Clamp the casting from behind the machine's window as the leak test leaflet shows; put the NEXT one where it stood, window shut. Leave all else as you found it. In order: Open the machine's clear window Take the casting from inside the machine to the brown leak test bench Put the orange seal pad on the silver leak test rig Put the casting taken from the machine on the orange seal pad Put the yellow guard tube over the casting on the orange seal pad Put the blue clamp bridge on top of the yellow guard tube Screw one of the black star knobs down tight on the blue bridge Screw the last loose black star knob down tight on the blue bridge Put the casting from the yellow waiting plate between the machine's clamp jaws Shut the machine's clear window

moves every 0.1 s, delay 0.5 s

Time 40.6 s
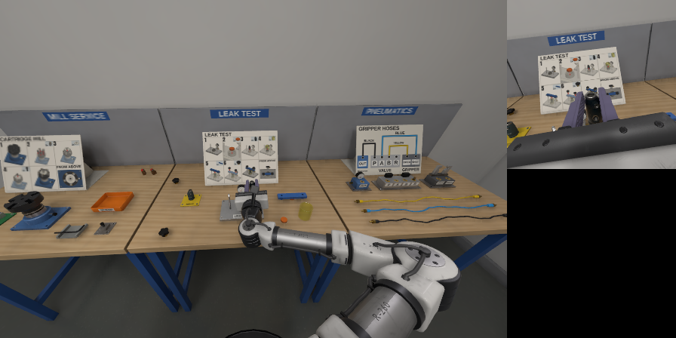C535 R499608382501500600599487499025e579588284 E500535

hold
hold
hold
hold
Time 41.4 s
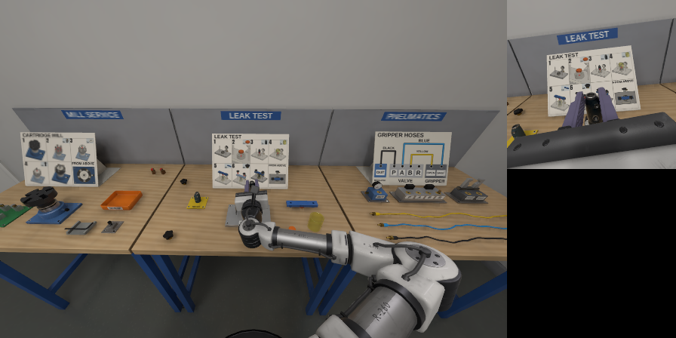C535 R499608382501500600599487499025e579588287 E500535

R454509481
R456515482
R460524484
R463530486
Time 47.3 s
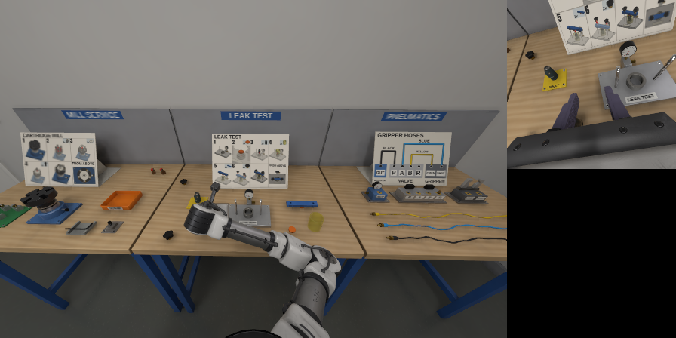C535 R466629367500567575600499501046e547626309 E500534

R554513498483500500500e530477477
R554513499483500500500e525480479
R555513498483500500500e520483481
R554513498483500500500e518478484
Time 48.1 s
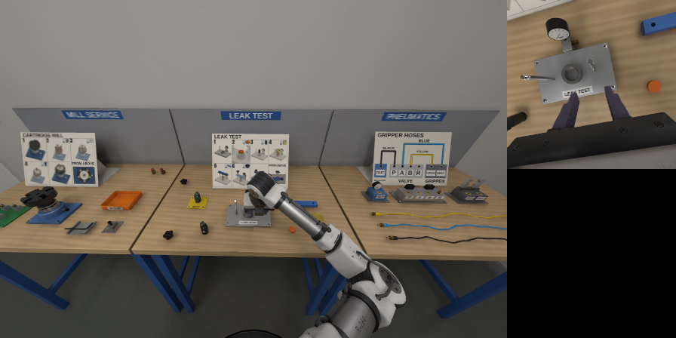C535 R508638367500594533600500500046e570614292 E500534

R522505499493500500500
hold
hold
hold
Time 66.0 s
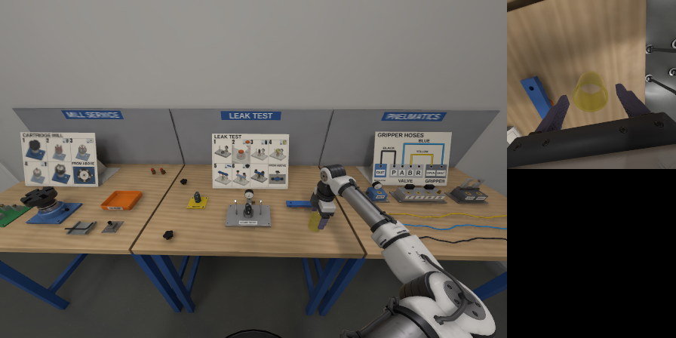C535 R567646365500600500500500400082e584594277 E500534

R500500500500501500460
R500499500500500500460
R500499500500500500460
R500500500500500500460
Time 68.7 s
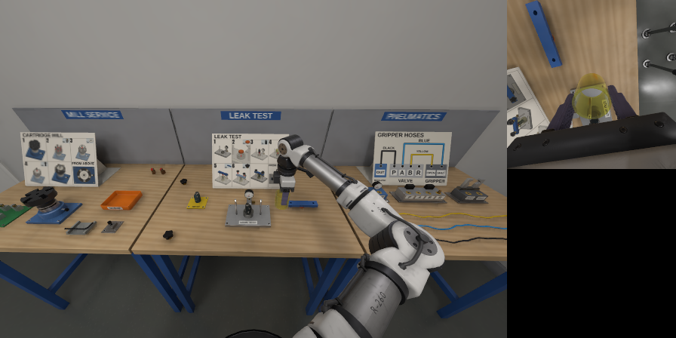C535 R527622373500600500499500400057e573579297 E500534

R483540504500500501500
R496547501
R499543500
R500527500
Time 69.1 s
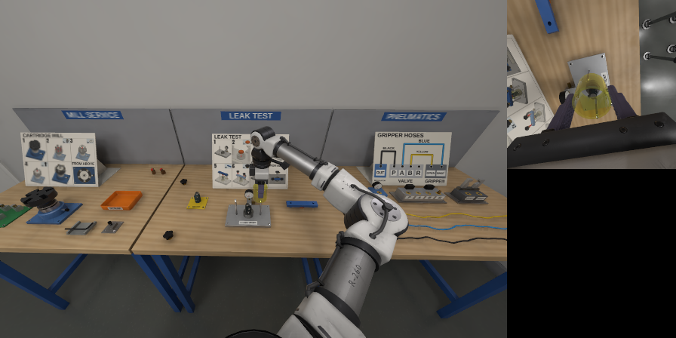C535 R505618378501600500499500400057e562574310 E500534

R500510500
hold
hold
hold
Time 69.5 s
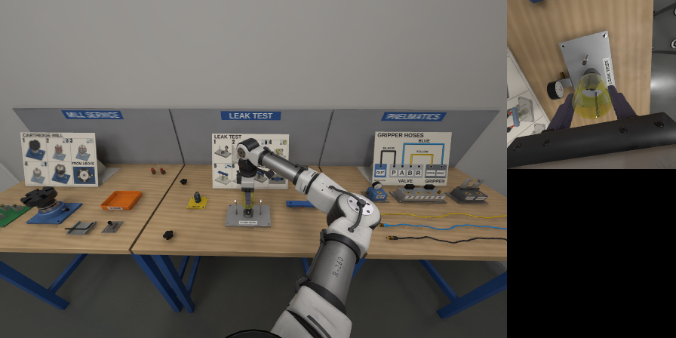C535 R495632380500600500499500400057e557581314 E500534

R500500500
R500502499
R500504499
R501506499
R501506500e500500500
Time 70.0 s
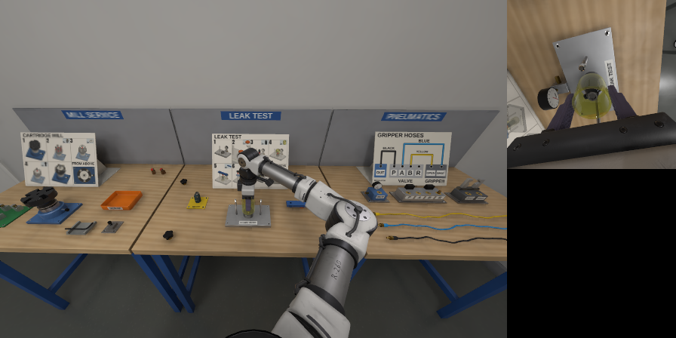C535 R495639380500600500499500400057e557585314 E500534

R500506500e500499500
R499505500
R500506500
R500505500
R500506500
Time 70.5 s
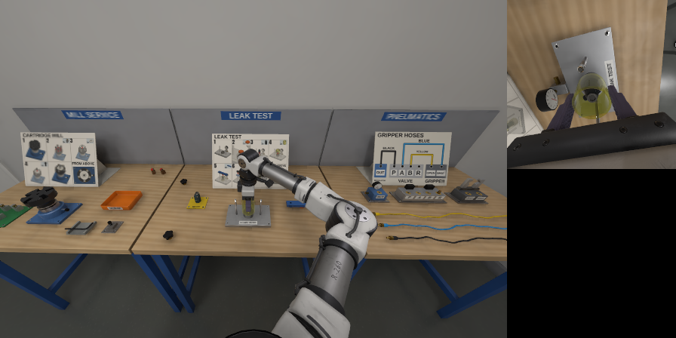C535 R495640379500600500499500400057e558586314 E500534

R500506500
R500506500
R500505500
R500505500
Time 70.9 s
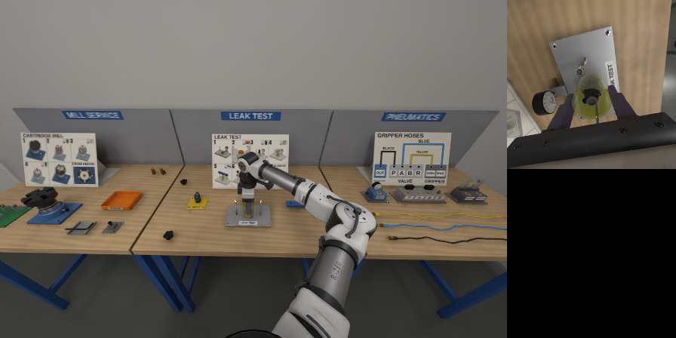C535 R495643379500600500499500400057e558587314 E500534

R500505500
R500504500
R500500500
hold
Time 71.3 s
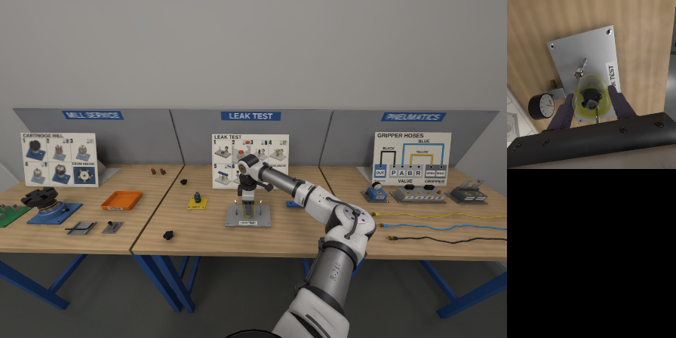C535 R495645379500600500499500400057e558588314 E500534

hold
hold
hold
hold
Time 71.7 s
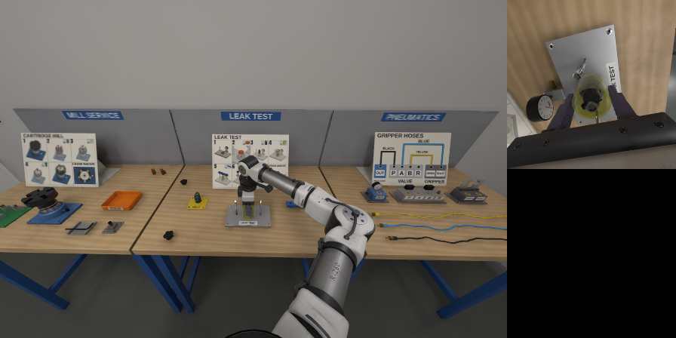C535 R495647380500600500499500400057e557589314 E500534

R500500500500500500515
hold
hold
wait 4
R500490500
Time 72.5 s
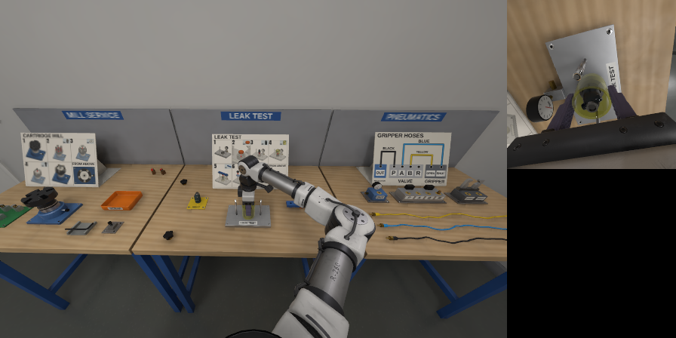C535 R495646379500600500499500400057e558589314 E500534

R500475500
R501461500
R502454501500500500484e500475500
R515461504
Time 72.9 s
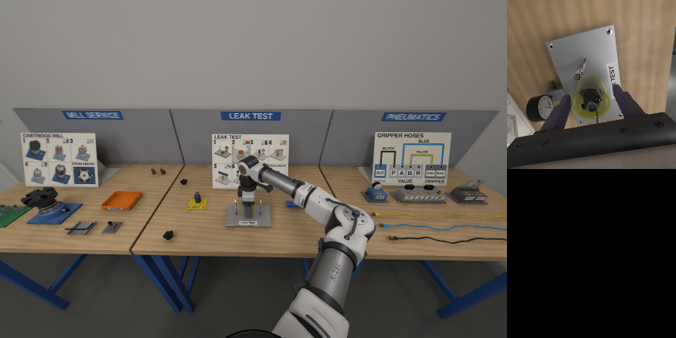C535 R495646379500600500499500400072e558589314 E500534

R535476510
R550492514
R555498516e514498487
R555504515e513498487
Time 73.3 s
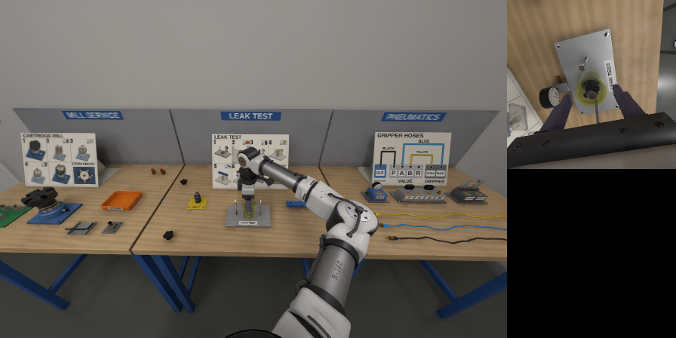C535 R495635379500600500499500400072e558585314 E500534

R554509515501500499500
R553515515
R552519515
R552522515e504509496
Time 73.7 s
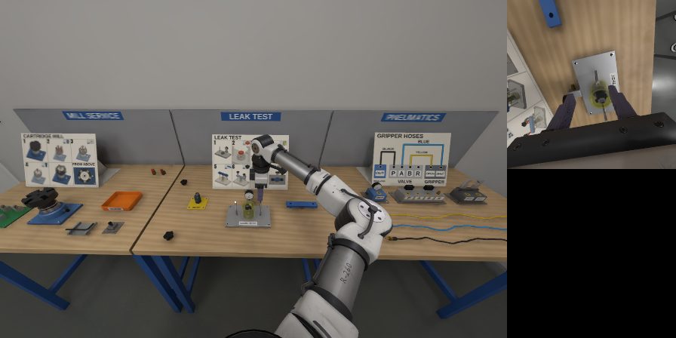C535 R510627384499600500499500400056e561580311 E500534

R551522515e501505500
R551521514
R550522514501499499500
R538516511
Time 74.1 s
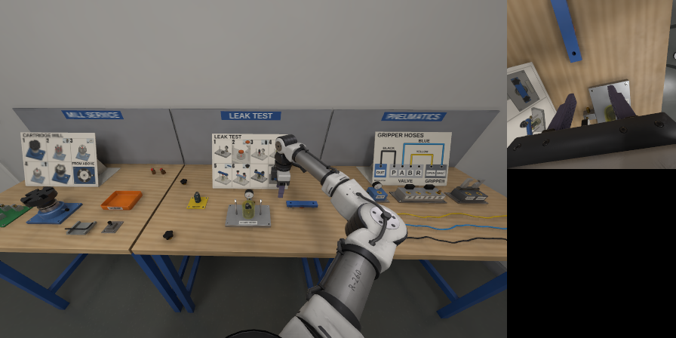C535 R532630390500600500499500400056e565580307 E500534

R518508506
hold
hold
R500502499
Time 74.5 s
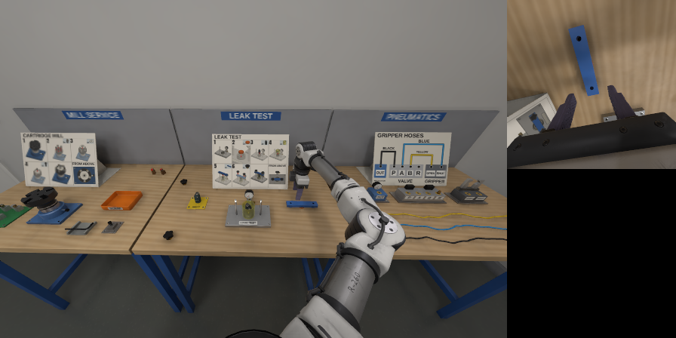C535 R553639395499600500499500400056e566584306 E500534

R500512496
R500522494
R499525494
R499523496e502509498
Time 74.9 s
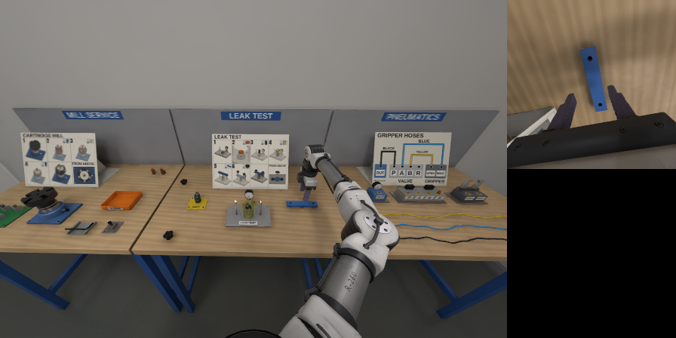C535 R560643398500600500500500400056e565586307 E500534

R500519498e501506498
R500516499
R500510500
hold
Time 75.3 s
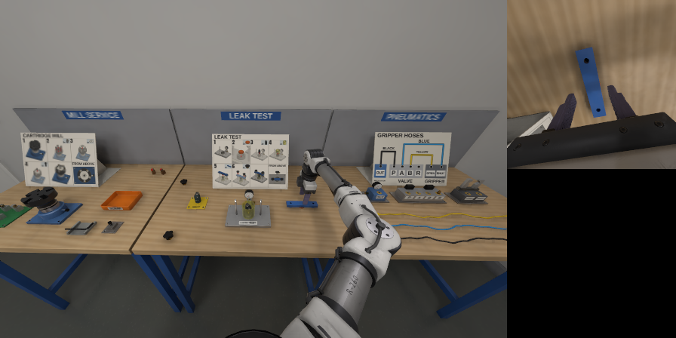C535 R560648396500600500500500400056e566589306 E500534

hold
R500499500500501500460
R500500500500501500460
R500500500500500500460
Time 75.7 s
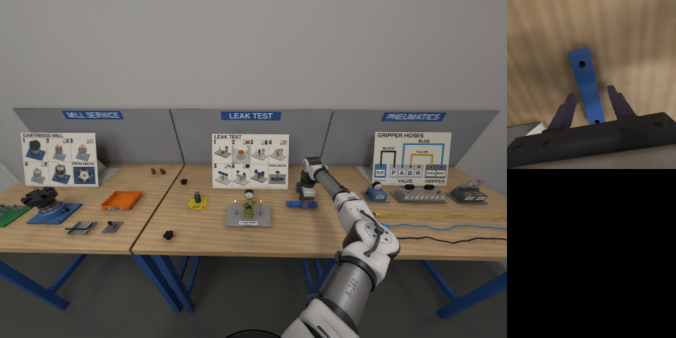C535 R560656395500600500500500400056e567592305 E500534

hold
R500500500500500500460
R500500500500500500469
hold
R500500500500500500500
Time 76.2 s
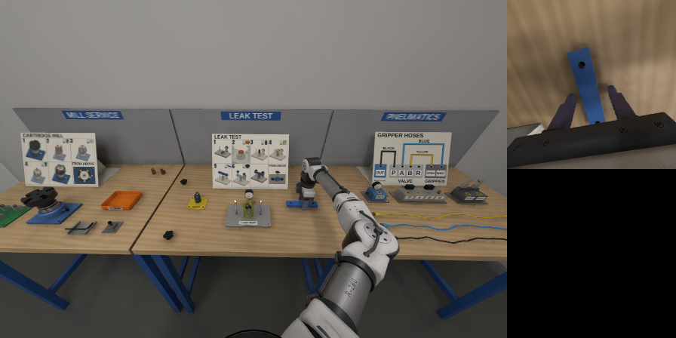C535 R560656395500600500499500400056e566593305 E500534

hold
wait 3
R490483497
R479467495
R469457492e505478497
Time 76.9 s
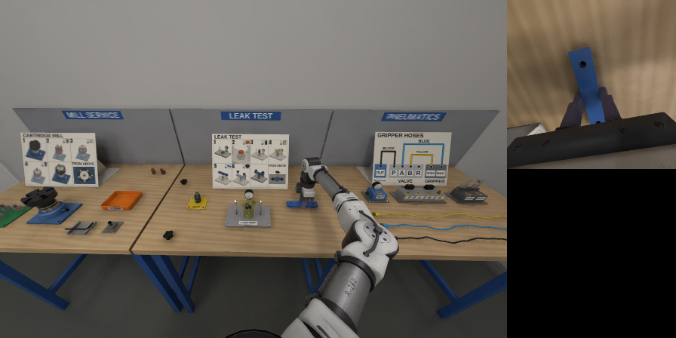C535 R560656395500600500500500400030e566593305 E500534

R463460490
R460463490
R460465491
R460465490
R459465490e495483505
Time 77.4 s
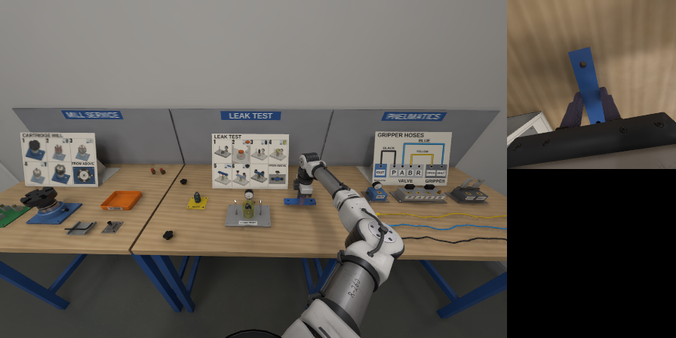C535 R555648394500600500500500400030e567590304 E500535

R456471489e493485507
R454478489e491489509
R451489487e490495510
R450494488499500501500e487497513
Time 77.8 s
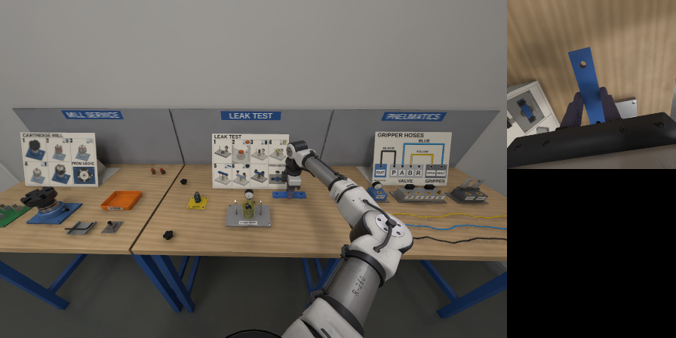C535 R539634390501600500500500400030e568583304 E500534

R449498487e487499512
R450500488e484500515
R459508490e487504512
R471515493e491506508
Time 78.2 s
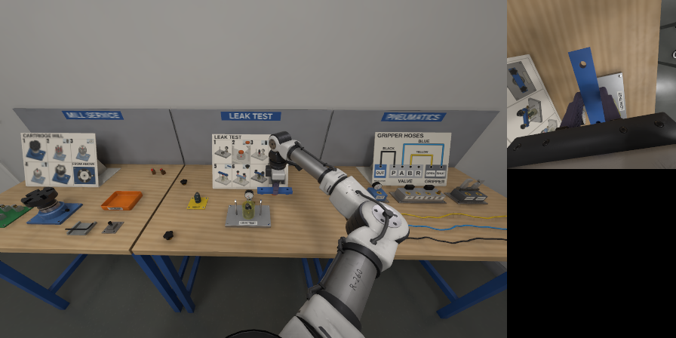C535 R521624385501600501500501400030e565578307 E500534

R485513495
R495504498
hold
R500498500
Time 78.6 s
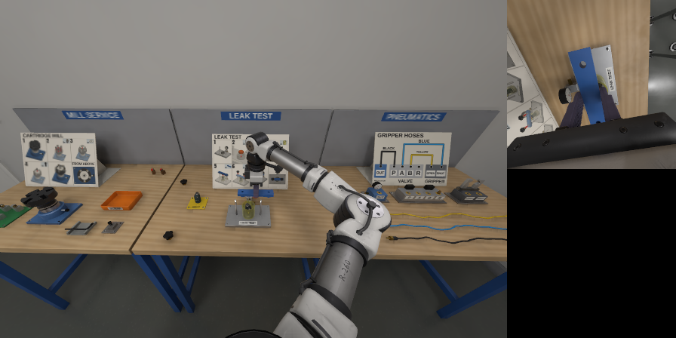C535 R501625381500600500499500400030e560578312 E500534

R500499500
R500500501
R501502501
R501503501
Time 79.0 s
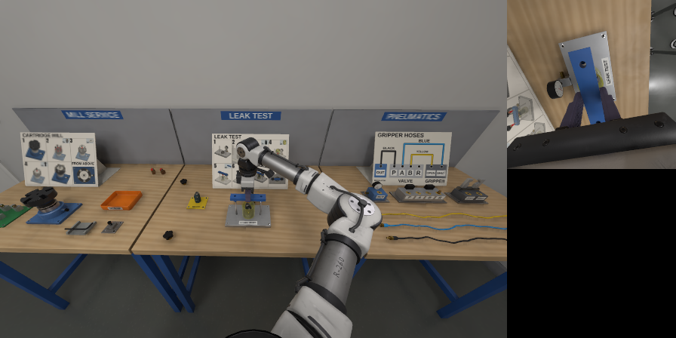C535 R495628379500600500500500400030e557579314 E500535

R500504500
R500503500
R500503500
R500503500
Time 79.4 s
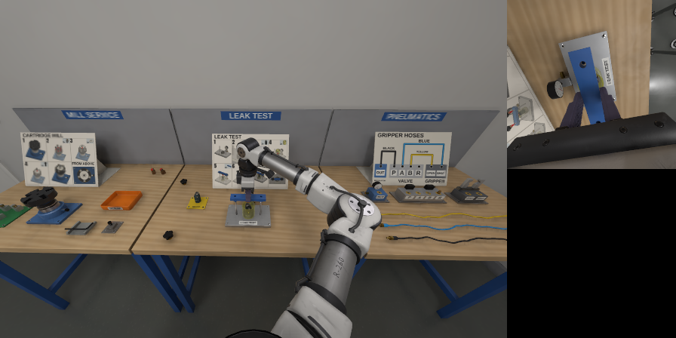C535 R495629379500600500500500400030e557580314 E500534

R500504500
R500504500
R500504499
R500503499
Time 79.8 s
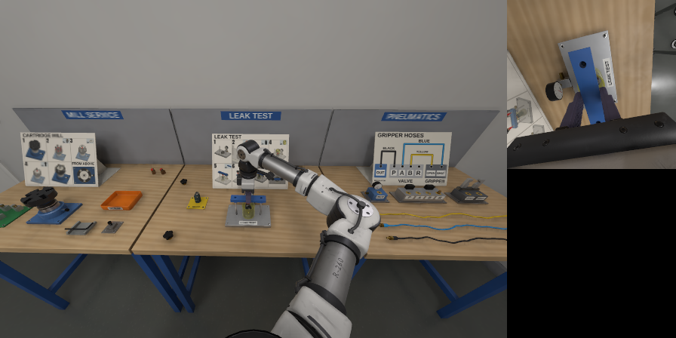C535 R495631379500600500500500400030e557581314 E500534

R500504500
R500504500
R500504500
R500503500
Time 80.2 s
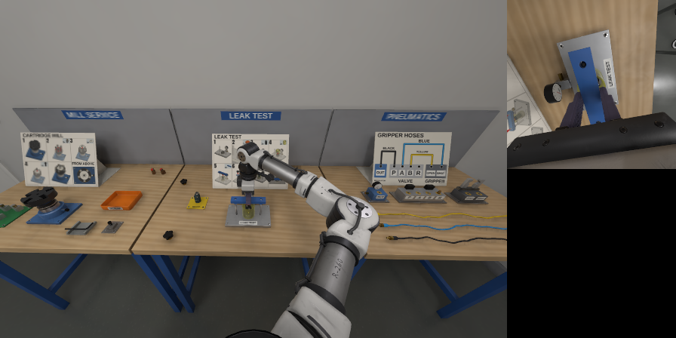C535 R495633380500600500500500400030e557582314 E500534

R500503500
R500504500
hold
R500499500
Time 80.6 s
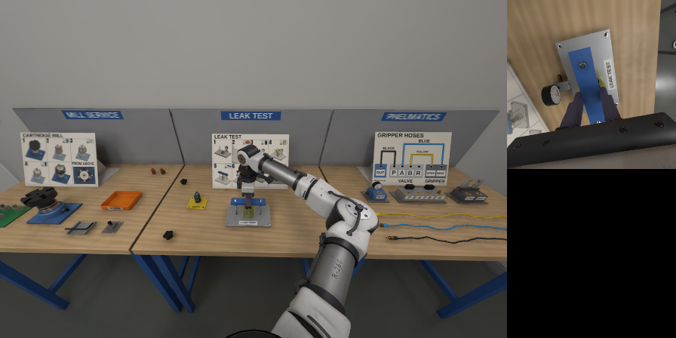C535 R495636379500600500500500400030e557584314 E500534

hold
hold
hold
hold
hold
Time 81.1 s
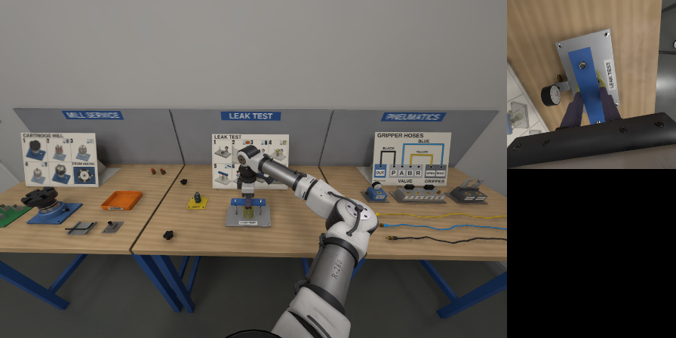C535 R495636380500600500500500400030e557584315 E500534

R500501500500500500520
hold
hold
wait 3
R500496500
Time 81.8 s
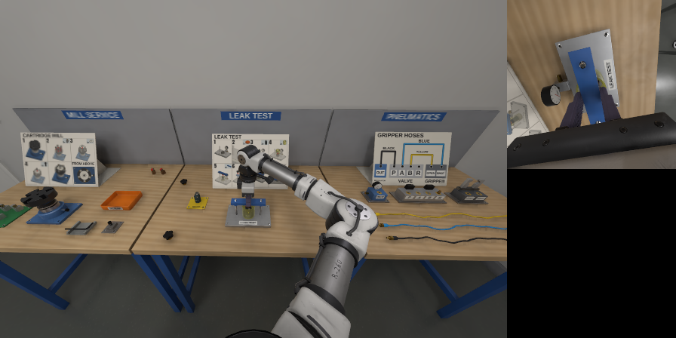C535 R495636380500600500500500400030e557584314 E500534

R500484500
R496473498500498500510
R482475492500488500500
R465484487500477500500e485489511
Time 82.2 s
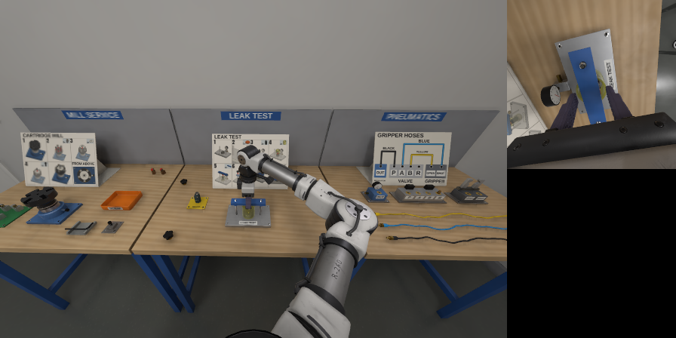C535 R495636380500600500500500400050e557584314 E500534

R454493484500470499500
R450498482500468499500
R449502481500467500500
R450506482500467501500e474502516
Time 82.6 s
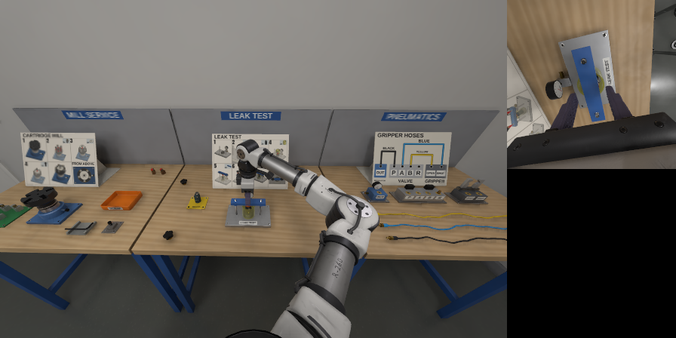C535 R494629379500600500502500400050e557582315 E500534

R450510482500468501500e473501515
R451512482500468500500
R451514482500468500500
R451513483500468500500
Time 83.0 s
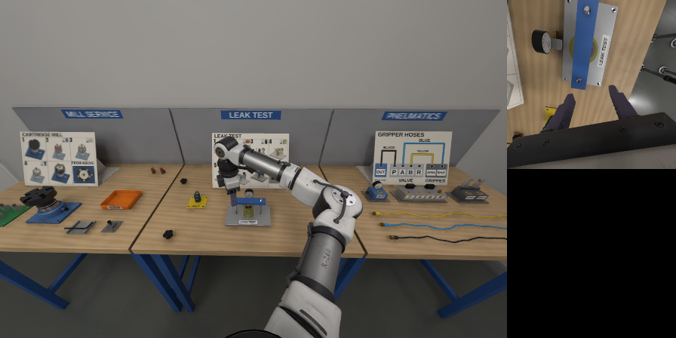C535 R476625372501600500543500410060e549578320 E500534

R451514482500468501500e465506513
R451514482501468501500
R451514482501469500500
R451514482500469500500
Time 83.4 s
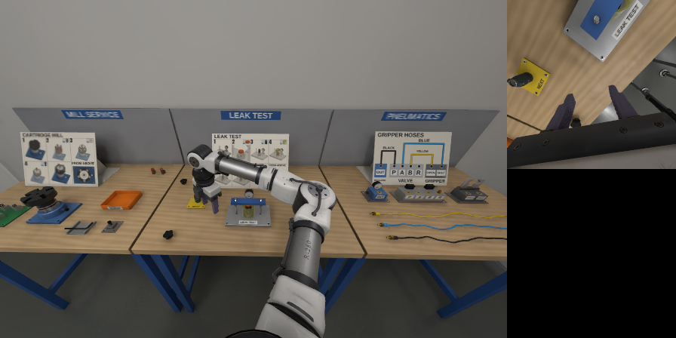C535 R455629365501600500579499439060e538580326 E500534

R451513483500468501500e457503507
R456512484500471501500
R473507490501482500500
R490502496
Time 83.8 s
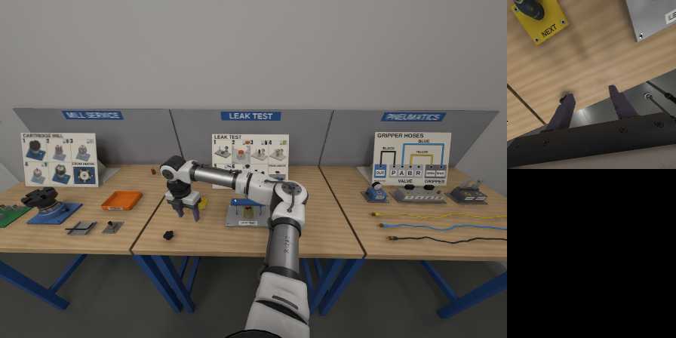C535 R435636358500600500598500480060e523584332 E500534

hold
hold
hold
R499502501
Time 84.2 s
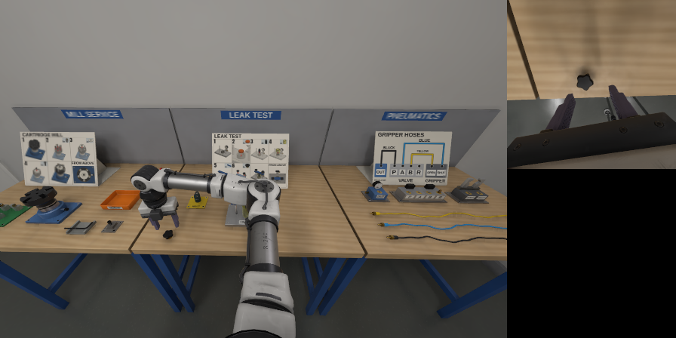C535 R416640351501600499598499522060e506584335 E500534

R498513504
R497525506
R498529505
R499525503
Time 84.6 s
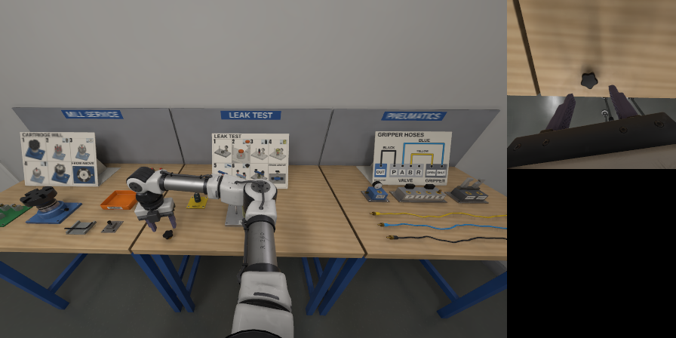C535 R416640351501600500597499524060e504585335 E500534

R500520501500500501500
R500517501e501506499
R500511500
hold
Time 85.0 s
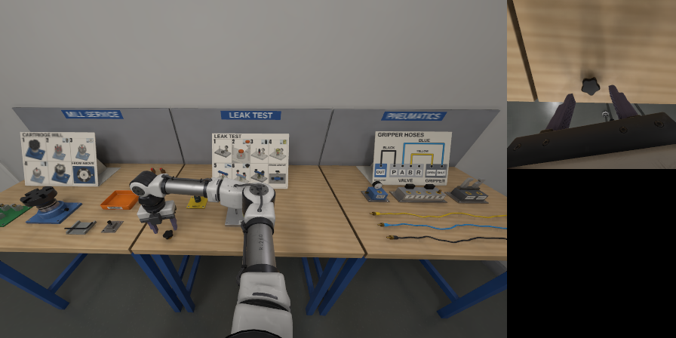C535 R415647352501600500597499524060e503588335 E500534

hold
R500499500500500500460
R500499501500500500460
R500499500500500500460
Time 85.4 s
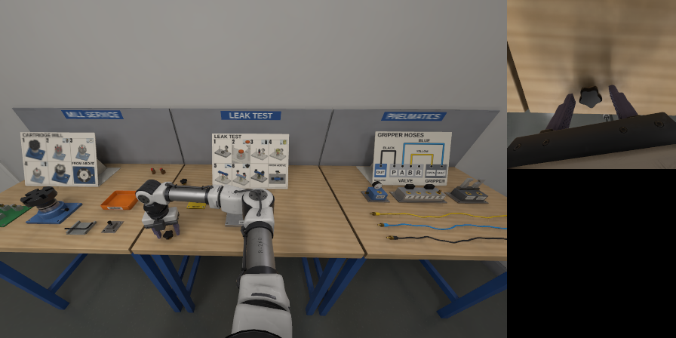C535 R415656353500600500597500524060e503593334 E500534

R500500500
R500500500500500500460
R500500500500500500490
R500500500500500500490
R500500500500500500490
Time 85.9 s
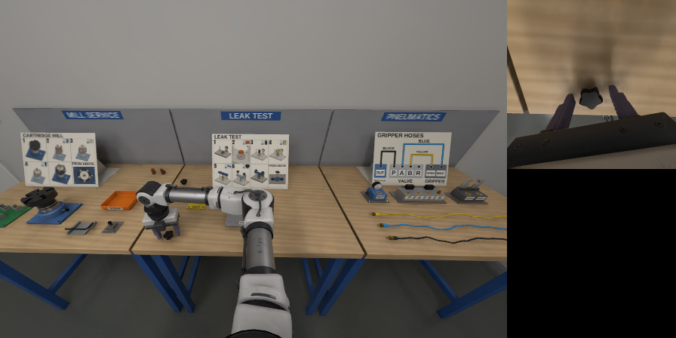C535 R415656353500600500597500524056e503593334 E500534

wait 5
R503486501
R509472502
R524467506
R540474509e537486497
R549478512e545487494
R551479512e544488492
